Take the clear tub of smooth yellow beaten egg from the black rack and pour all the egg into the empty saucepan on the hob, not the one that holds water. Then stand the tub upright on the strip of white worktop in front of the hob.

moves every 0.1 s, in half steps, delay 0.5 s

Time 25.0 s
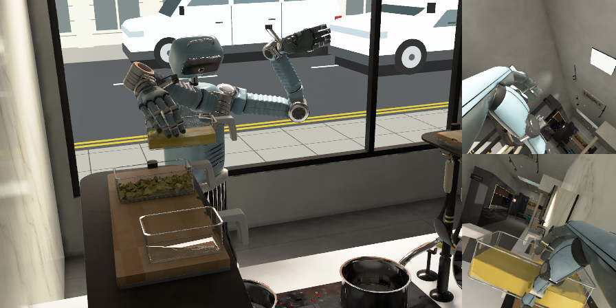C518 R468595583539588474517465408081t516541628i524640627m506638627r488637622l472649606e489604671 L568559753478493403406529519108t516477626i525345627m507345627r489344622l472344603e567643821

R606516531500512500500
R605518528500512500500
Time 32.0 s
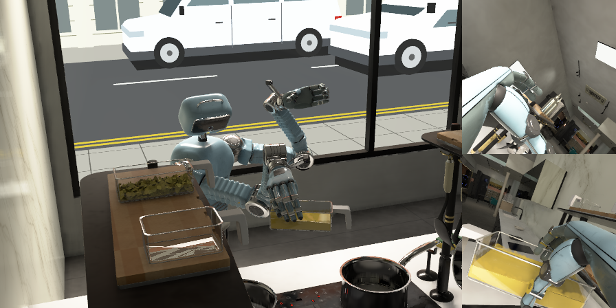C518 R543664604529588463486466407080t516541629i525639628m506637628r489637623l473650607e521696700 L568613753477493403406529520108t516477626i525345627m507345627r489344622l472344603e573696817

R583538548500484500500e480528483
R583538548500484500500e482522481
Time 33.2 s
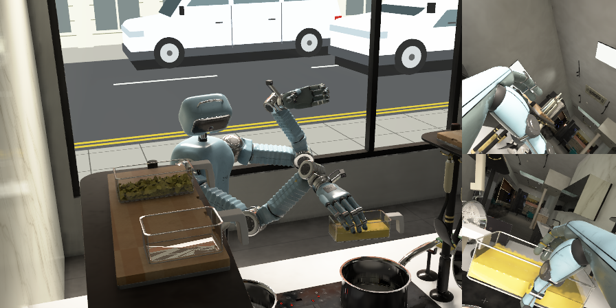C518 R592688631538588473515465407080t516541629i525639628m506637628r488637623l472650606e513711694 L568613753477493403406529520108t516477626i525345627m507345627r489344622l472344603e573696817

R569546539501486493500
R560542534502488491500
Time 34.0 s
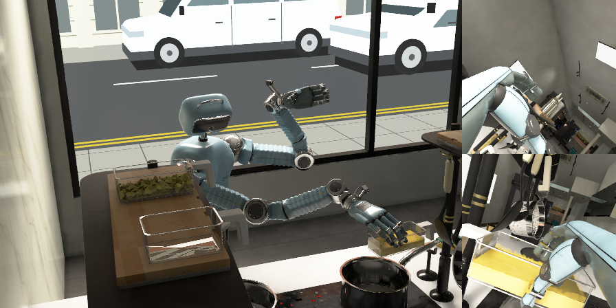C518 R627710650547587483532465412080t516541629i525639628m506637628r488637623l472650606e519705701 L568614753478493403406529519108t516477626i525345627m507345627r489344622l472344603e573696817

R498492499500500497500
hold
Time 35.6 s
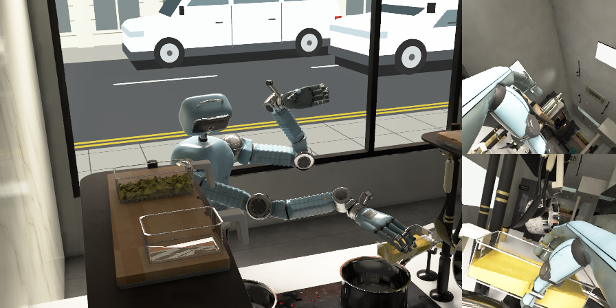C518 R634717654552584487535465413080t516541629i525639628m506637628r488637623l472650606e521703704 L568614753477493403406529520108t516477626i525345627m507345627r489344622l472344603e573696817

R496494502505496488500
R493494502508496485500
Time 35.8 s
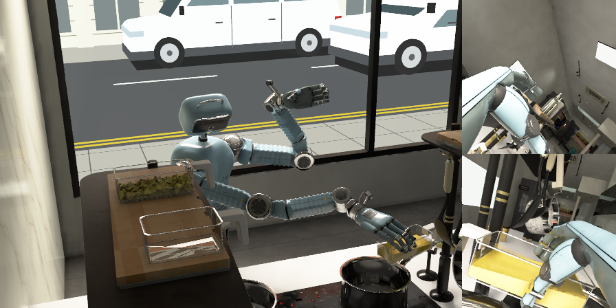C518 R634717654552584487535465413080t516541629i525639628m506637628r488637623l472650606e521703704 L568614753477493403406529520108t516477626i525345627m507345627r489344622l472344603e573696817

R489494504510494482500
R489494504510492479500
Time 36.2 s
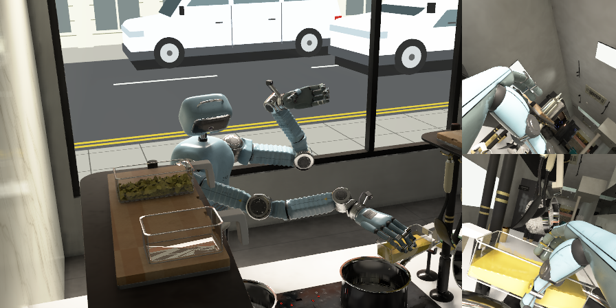C518 R634716654554584488535465413082t516540628i525639628m506637628r488637623l472649607e521704704 L568613753477493403406529520108t516477626i525345627m507345627r489344622l472344603e573696817

R490492502510494482500t500522501i499483501m500491499r500497500l501499500
R489490501510494482500e479522482
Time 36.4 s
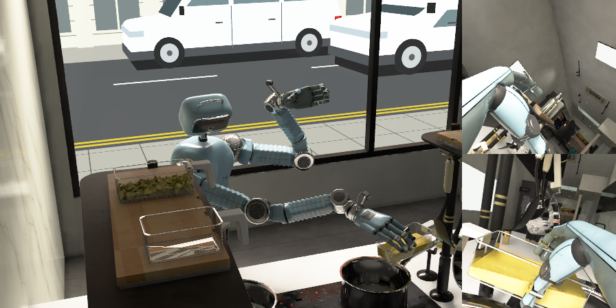C518 R633716654558581491535466413082t516540628i525639628m506637628r488637623l472649607e519707702 L568614753477493403406529520108t516477626i525345627m507345627r489344622l472344603e573696817

R489488501510494482500e477518475
R489492501510492482500e477518480
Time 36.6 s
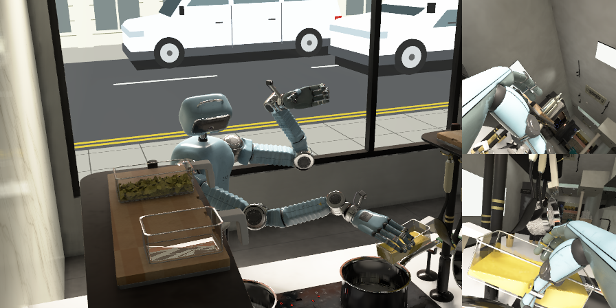C518 R633716655564577496535467412082t516540628i525639628m506637628r488637623l472649607e516712701 L568613753477493403406529520108t516477626i525345627m507345627r489344622l472344603e573696817

R490492502510492482500e481520489
R487490502511494481500
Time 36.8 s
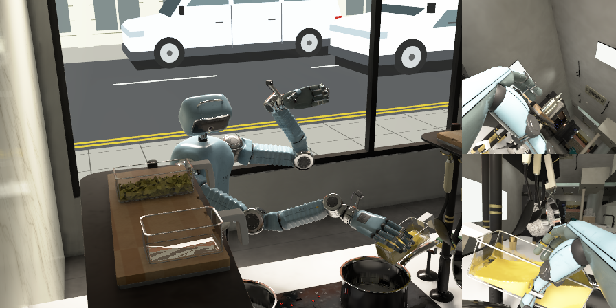C518 R632715655569572500535467412082t516540628i525639628m506637628r488637623l472649607e514715700 L568613753477493403406529520108t516477626i525345627m507345627r489344622l472344603e573696817

R487492499513494482500
R489492498512492484500
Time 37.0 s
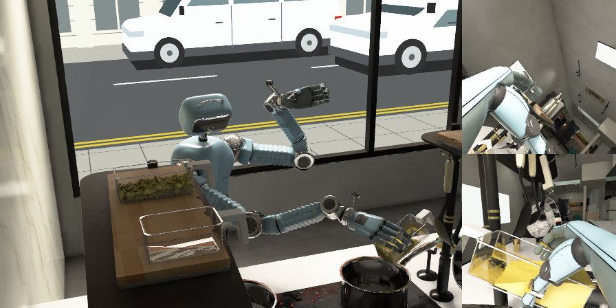C518 R631714655574567505534469412081t516541628i525639628m506638628r488637623l472649606e512718698 L568613753477493403406529520108t516477626i525345627m507345627r489344622l472344603e573696817

R487492499512492484500
R486494498513494482500
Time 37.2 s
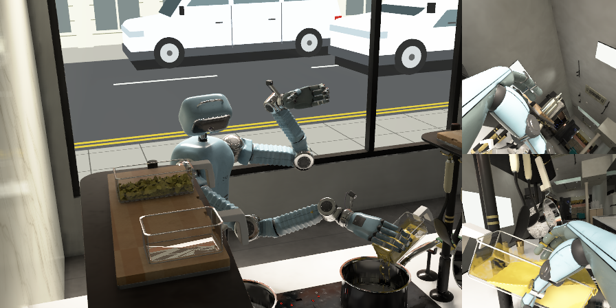C518 R630713656578562510535470411081t516541628i524639628m506638628r488638623l473649606e510720696 L568613753477493403406529520108t516477626i525345627m507345627r489344622l472344603e573696817

R486492498513494482500
R486494498513494482500
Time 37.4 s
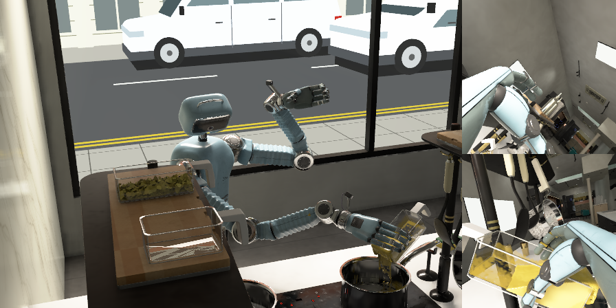C518 R629712656582556514535471411081t516541628i524639628m506638628r488638623l473649606e508723695 L568614753477493403406529520108t516477626i525345627m507345627r489344622l472344603e573697817

R486492495513492482500
R486494495513492482500
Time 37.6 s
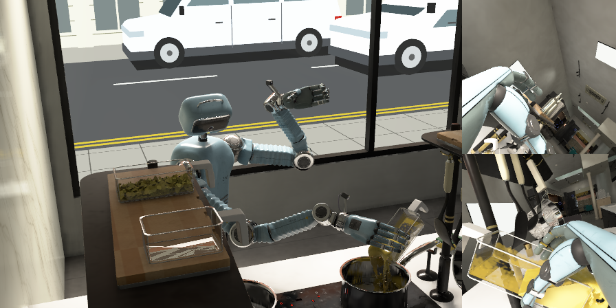C518 R629711656584550519536473411081t516541628i524639628m506638628r488638623l473649606e506725695 L568613753477493403406529520108t516477626i525345627m507345627r489344622l472344603e573696817

R484490494514492481500
R481492491517492480500
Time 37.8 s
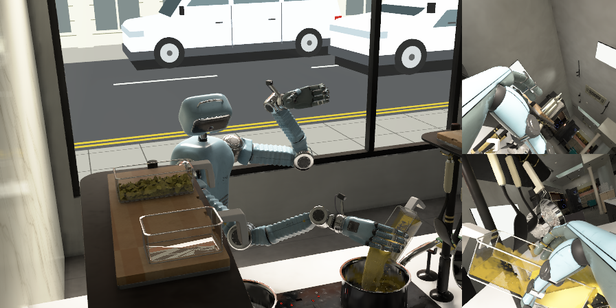C518 R627710656587543523536475410081t516541628i524639628m506638628r488638623l473649606e504727694 L568613753477493403406529520108t516477626i525345627m507345627r489344622l472344603e573696817

R481494491518492479500
R481494491520492480500
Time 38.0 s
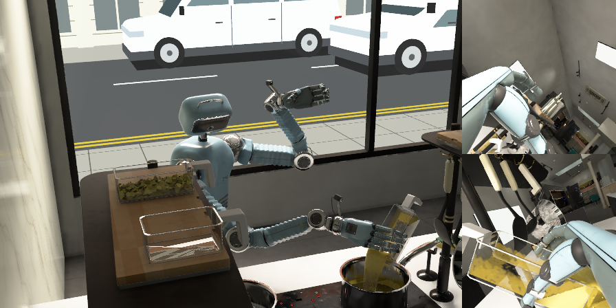C518 R626709656589536528537477410081t516541628i524639628m506638628r488638623l473649606e502729694 L568613753477493403406529520108t516477626i525345627m507345627r489344622l472344603e573696817

R481494489520492480500
R479494487521490479500
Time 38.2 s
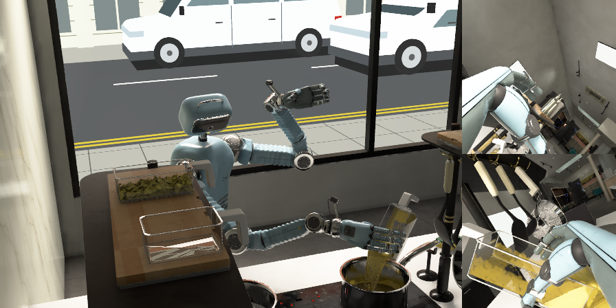C518 R625709656590528532539479410081t516541628i524639628m506638628r488638623l473649606e501730694 L568613753477493403406529520108t516477626i525345627m507345627r489344622l472344603e573696817

R478498486523490477500
R479496484523490477500t501520500l499498502
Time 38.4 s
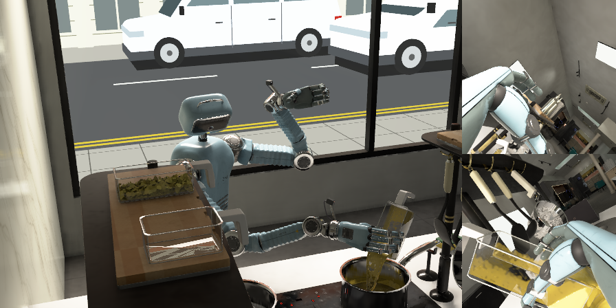C518 R623707655591519537540482410081t516541628i524639628m506638628r488638623l473649606e499732693 L568613753477493403406529520108t516477626i525345627m507345627r489344622l472344603e573696817

R480496483524490479500
R480494483525490477500
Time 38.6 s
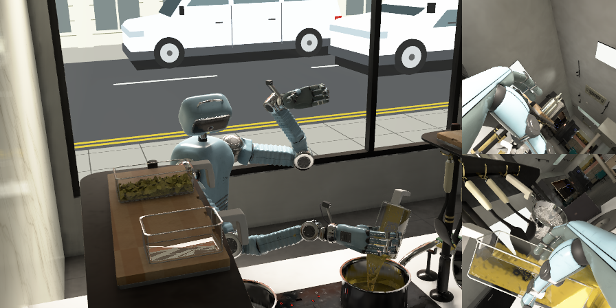C518 R621707654591510541542486410081t516541628i524639628m506638628r488638623l473649606e497733692 L568613753477493403406529520108t516477626i525345627m507345627r489344622l472344603e573697817

R480496483527488478500
R482498481526488480500
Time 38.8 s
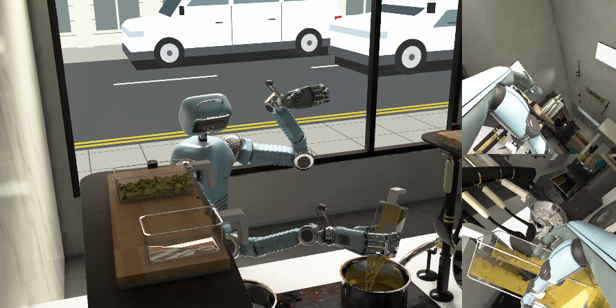C518 R619706653590499544544490411081t516541628i524640628m506638628r488638623l473649606e494734691 L568613753477493403406529520108t516477626i525345627m507345627r489344622l472344603e573696817

R482500479527490481500
R483500480526490483500l501499501
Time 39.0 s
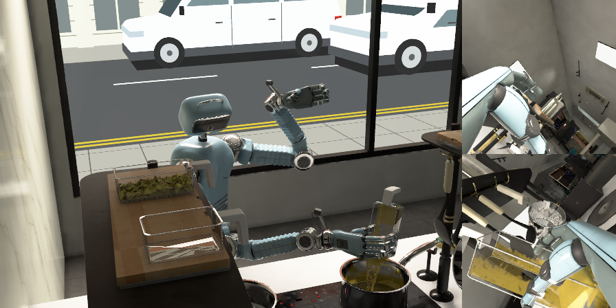C518 R617705651587487547547493412081t516541628i524640628m506638628r488638623l472649606e492735689 L568613753477493403406529520108t516477626i525345627m507345627r489344622l472344603e573696817

R486502483522492484500
R489500485516494488500
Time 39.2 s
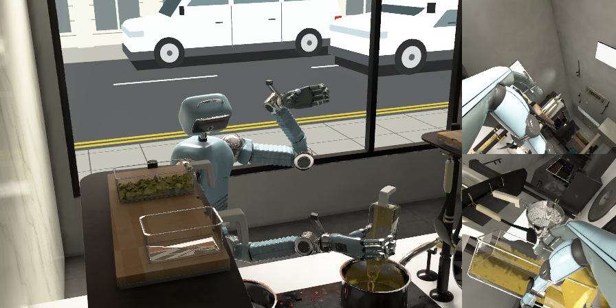C518 R614704650584475549550498413081t516541628i524640628m506638627r488638623l472649607e490735687 L568613753477493403406529520108t516477626i525345627m507345627r489344622l472344603e573696817

R492500491512494492500
hold
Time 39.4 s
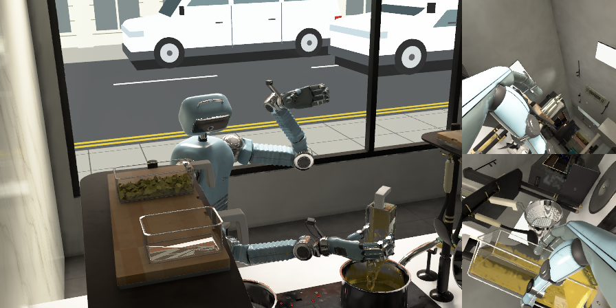C518 R612703648579464550554502416081t516541628i524640628m506638627r488638623l472649607e488734684 L568613753477493403406529520108t516477626i525345627m507345627r489344622l472344603e573696817

R498498499503500500500
hold
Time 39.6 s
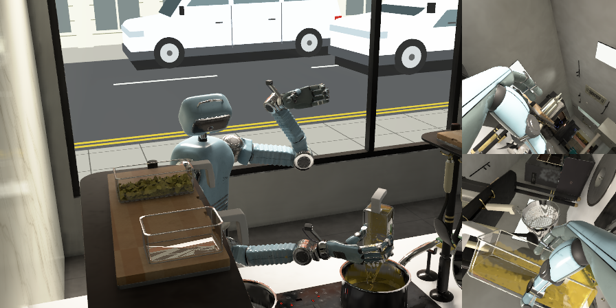C518 R610703645574454548557507418081t516541628i524640628m506638627r488638623l472649607e487733682 L568613753477493403406529520108t516477626i525345627m507345627r489344622l472344603e573696817

hold
hold
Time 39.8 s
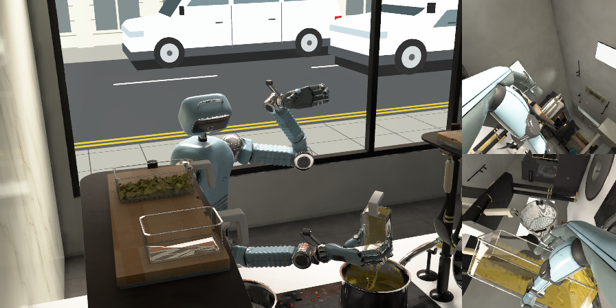C518 R609703643571447547560509420081t516541628i524640628m506638627r488638623l472650606e486732680 L568613753477493403406529520108t516477626i525345627m507345627r489344622l472344603e573696817

hold
R500498503498500499500
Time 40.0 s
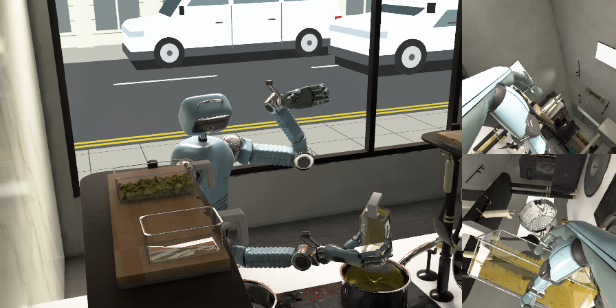C518 R608703643569444546561511422081t516541628i524640628m506638627r488638623l472650606e486731679 L568613753477493403406529520108t516477626i525345627m507345627r489344622l472344603e573696817

hold
hold
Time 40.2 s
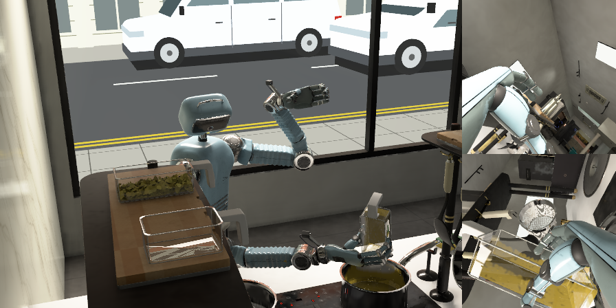C518 R608703643569444546561511422081t516541628i524640628m506638627r488638623l472650606e486732680 L568613753477493403406529520108t516477626i525345627m507345627r489344622l472344603e573696817

hold
hold
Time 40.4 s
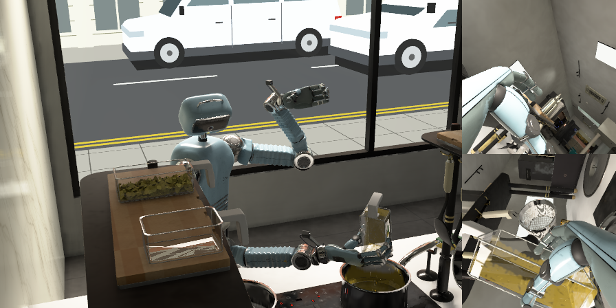C518 R608703643569444546561511422081t516541628i524640628m506638627r488638623l472650606e486732680 L568613753477493403406529520108t516477626i525345627m507345627r489344622l472344603e573696817

hold
R499500502
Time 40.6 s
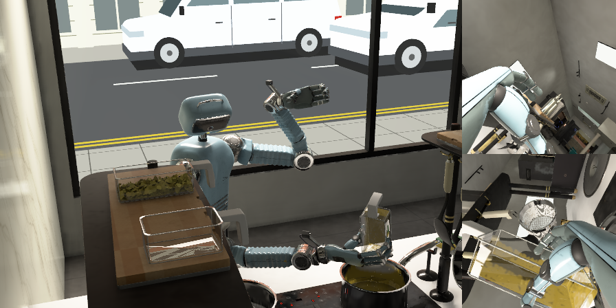C518 R608703643569444546561511421081t516541628i524640628m506638627r488638623l472650606e486732680 L568613753477493403406529520108t516477626i525345627m507345627r489344622l472344603e573696817

hold
hold
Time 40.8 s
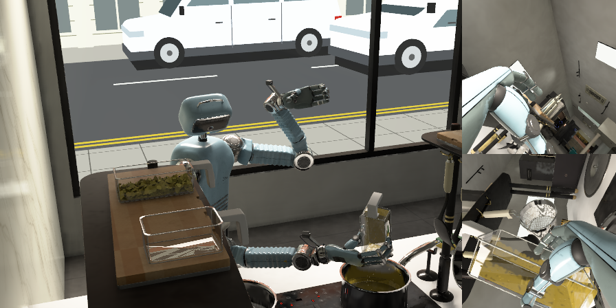C518 R608703643569444546561511421081t516541628i524640628m506638627r488638623l472650606e486732680 L568613753477493403406529520108t516477626i525345627m507345627r489344622l472344603e573696817

hold
hold
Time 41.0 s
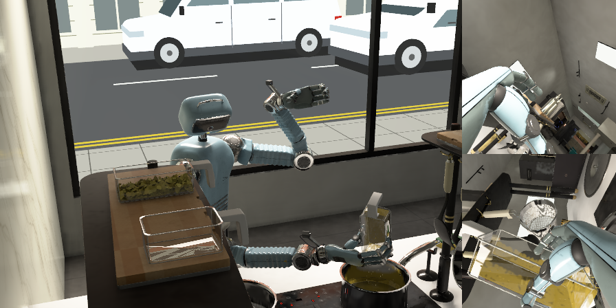C518 R608703643569444546561511421081t516541628i524640628m506638627r488638623l472650606e486732680 L568613753477493403406529520108t516477626i525345627m507345627r489344622l472344603e573696817

hold
hold
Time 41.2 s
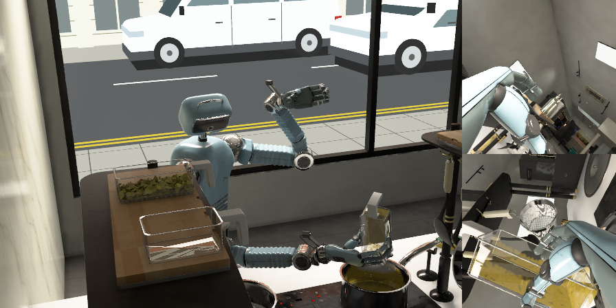C518 R608703643569444546561511421081t516541628i524640628m506638627r488638623l472650606e486732680 L568613753477493403406529520108t516477626i525345627m507345627r489344622l472344603e573696817

hold
hold
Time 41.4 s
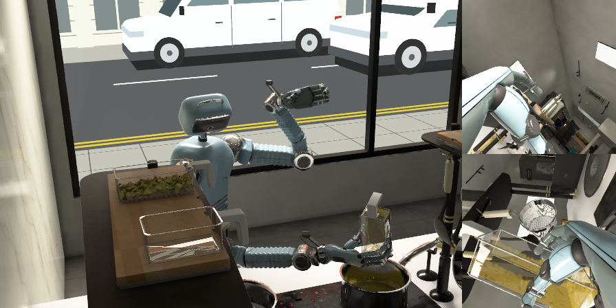C518 R608703643569444546561511421081t516541628i524640628m506638627r488638623l472650606e486732680 L568613753477493403406529520108t516477626i525345627m507345627r489344622l472344603e573696817

hold
hold
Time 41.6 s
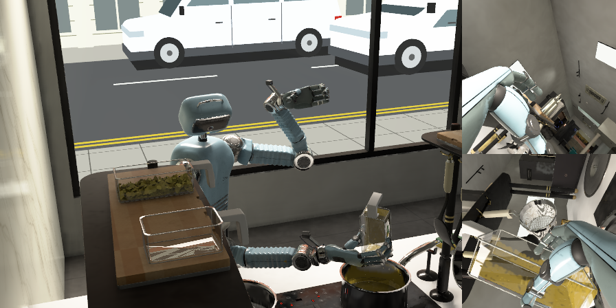C518 R608703643569444546561511421081t516541628i524640628m506638627r488638623l472650606e486732680 L568613753477493403406529520108t516477626i525345627m507345627r489344622l472344603e573696817

hold
hold
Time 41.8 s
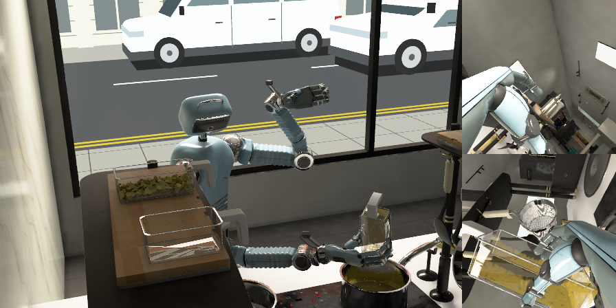C518 R608703643569444546561511421081t516541628i524640628m506638627r488638623l472650606e486732680 L568613753477493403406529520108t516477626i525345627m507345627r489344622l472344603e573696817

hold
hold
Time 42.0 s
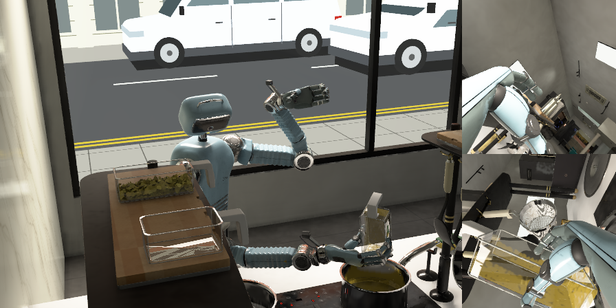C518 R608703643569444546561511421081t516541628i524640628m506638627r488638623l472650606e486732680 L568613753477493403406529520108t516477626i525345627m507345627r489344622l472344603e573696817

Rt499521500m500490500r501496500l501499500
hold
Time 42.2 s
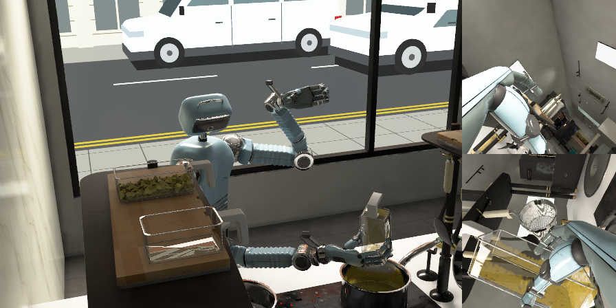C518 R608703643569444546561511421081t516541628i524640628m506638627r488638623l472650606e486732680 L568613753477493403406529520108t516477626i525345627m507345627r489344622l472344603e573696817

hold
hold
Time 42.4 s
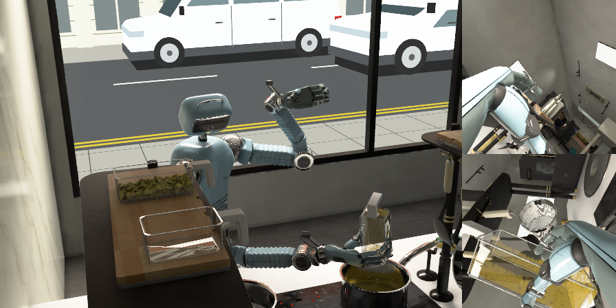C518 R608703643569444546561511421081t516541628i524640628m506638627r488638623l472650606e486732680 L568613753477493403406529520108t516477626i525345627m507345627r489344622l472344603e573696817

hold
hold
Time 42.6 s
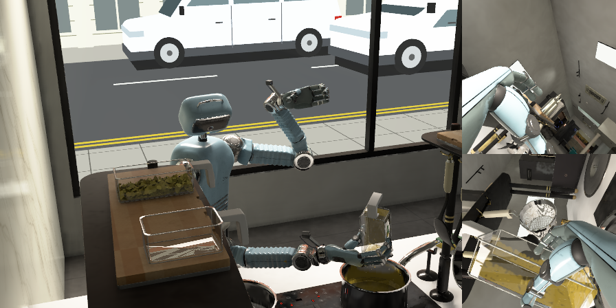C518 R608703643569444546561511421081t516541628i524640628m506638627r488638623l472650606e486732680 L568613753477493403406529520108t516477626i525345627m507345627r489344622l472344603e573696817

hold
hold
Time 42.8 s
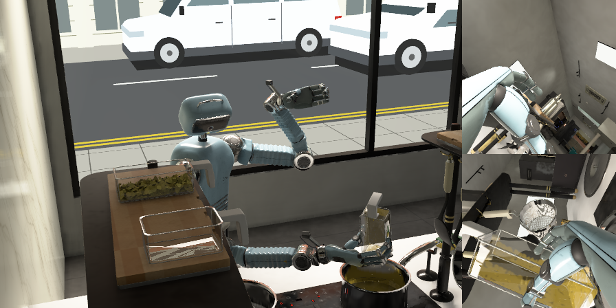C518 R608703643569444546561511421081t515541628i524640628m506639627r489639622l473650606e486732680 L568613753477493403406529520108t516477626i525345627m507345627r489344622l472344603e573696817

Rt501520501l500498502
hold
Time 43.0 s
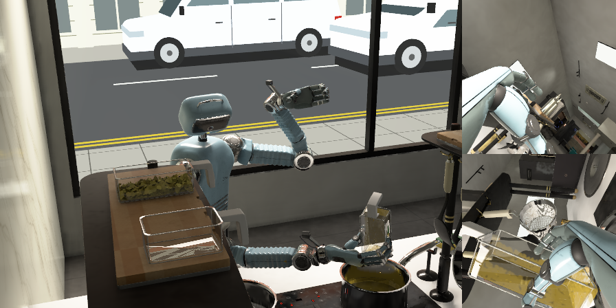C518 R608703643569444546561511421081t515541628i524640628m506639627r489639622l473650606e486732680 L568613753477493403406529520108t516477626i525345627m507345627r489344622l472344603e573696817

hold
hold
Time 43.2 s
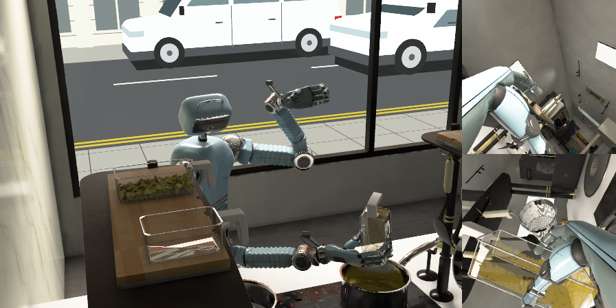C518 R608703643569444546561511421081t515541628i524640628m506639627r489639622l473650606e486732680 L568613753477493403406529520108t516477626i525345627m507345627r489344622l472344603e573696817

hold
hold
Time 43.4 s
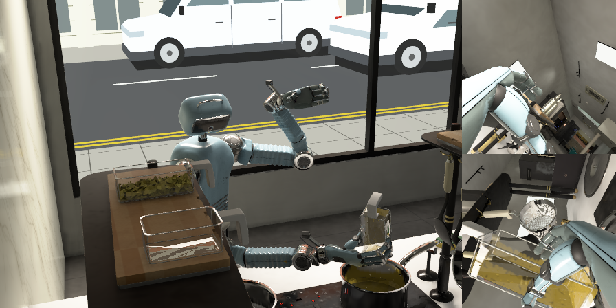C518 R608703643569444546561511421081t515541628i524640628m506639627r489639622l473650606e486732680 L568613753477493403406529520108t516477626i525345627m507345627r489344622l472344603e573696817

hold
hold
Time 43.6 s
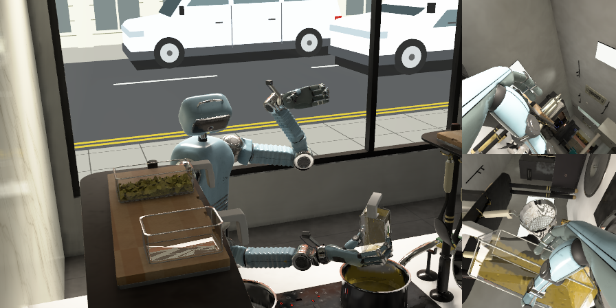C518 R608703643569444546561511421081t516542628i524640628m506639627r489639622l473650606e486732680 L568613753477493403406529520108t516477626i525345627m507345627r489344622l472344603e573696817

hold
hold
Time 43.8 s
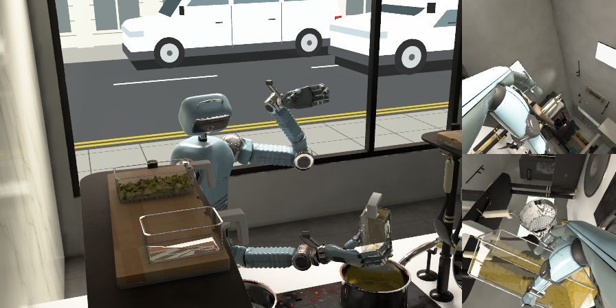C518 R608703643569444546561511421081t516542628i524640628m506639627r489639622l473650606e486732680 L568613753477493403406529520108t516477626i525345627m507345627r489344622l472344603e573696817

hold
hold
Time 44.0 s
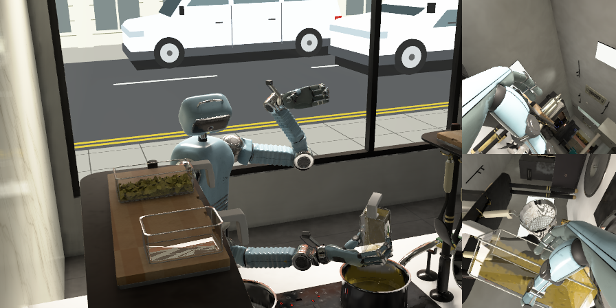C518 R608703643569444546561511421081t516542628i524640628m506639627r489639622l473650606e486732680 L568613753477493403406529520108t516477626i525345627m507345627r489344622l472344603e573696817

hold
hold
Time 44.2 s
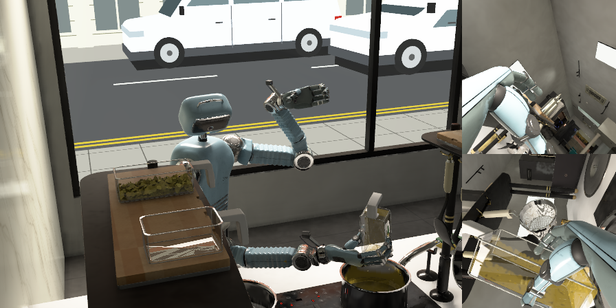C518 R608703643569444546561511421081t516542628i524640628m506639627r489639622l473650606e486732680 L568613753477493403406529520108t516477626i525345627m507345627r489344622l472344603e573696817

hold
hold
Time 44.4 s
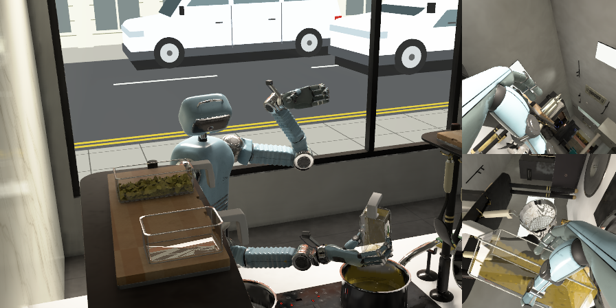C518 R608703643569444546561511421081t516542628i524640628m506639627r489639622l473650606e486732680 L568613753477493403406529520108t516477626i525345627m507345627r489344622l472344603e573696817

hold
hold
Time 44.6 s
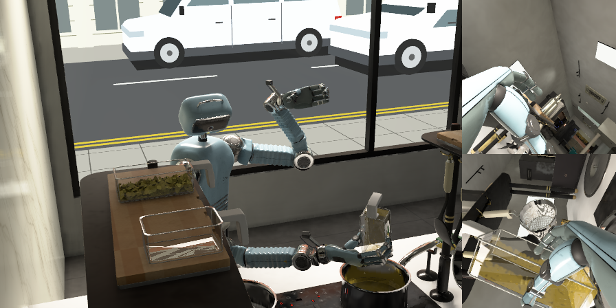C518 R608703643569444546561511421081t516542628i524640628m506639627r489639622l473650606e486732680 L568613753477493403406529520108t516477626i525345627m507345627r489344622l472344603e573696817

hold
hold
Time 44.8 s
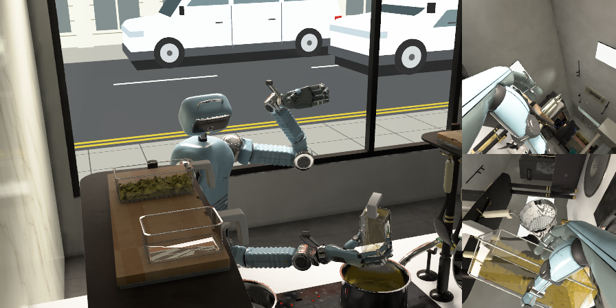C518 R608703643569444546561511421081t516542628i524640628m506639627r489639622l473650606e486732680 L568613753477493403406529520108t516477626i525345627m507345627r489344622l472344603e573696817

hold
hold
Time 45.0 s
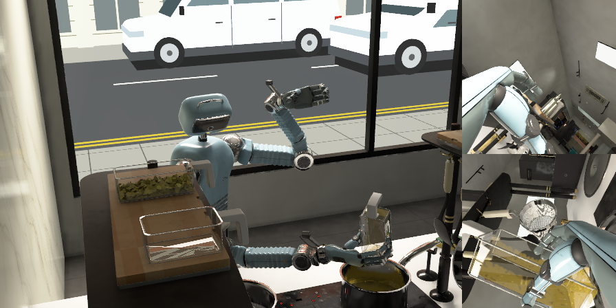C518 R608703643569444546561511421081t516542628i524640628m506639627r489639622l473650606e486732680 L568613753477493403406529520108t516477626i525345627m507345627r489344622l472344603e573696817

hold
hold
